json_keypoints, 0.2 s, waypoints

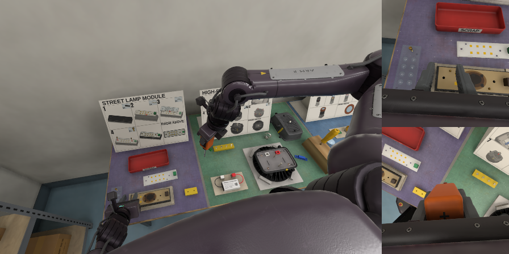R 418 -215 288, 20 9 -97, 39 -92 -1, 42. L 375 146 98, 66 -13 -74, -19 -98 0, 36. Base. Head -22 53. Camera 124 -28 817, 56 -23 -80, -37 -93 0
{"right": {"points": [393.4, -226.0, 404.7, 405.6, -186.4, 288.0, 430.0, -243.2, 287.6]}, "left": {"points": [295.7, 162.3, 186.2, 370.0, 118.6, 98.0, 380.9, 173.8, 97.8]}, "base": [0.0, 0.0, 0.000], "head": [-0.384, 0.925]}

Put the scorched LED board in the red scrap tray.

{"right": {"points": [393.1, -225.8, 405.7, 407.3, -190.9, 288.9, 428.2, -238.2, 288.7]}, "left": {"points": [268.4, 79.3, 205.8, 341.6, 35.7, 116.8, 352.5, 90.8, 116.5]}, "base": [-0.3, 0.2, 0.000], "head": [-0.382, 0.923]}
